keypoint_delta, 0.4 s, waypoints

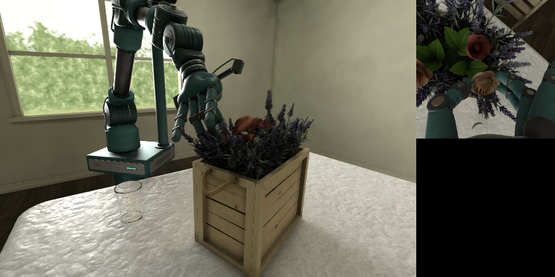R 18 109 420, 31 83 -47, -44 -31 -84, 36, tips 0 -29 144, 35 99 132, 12 24 147, -12 25 146, -35 99 132. Camera 361, 0 25 97, 100 1 0

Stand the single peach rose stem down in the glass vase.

R500500500491494484509506517t500514496i500497502m500488497r500489498l500497502
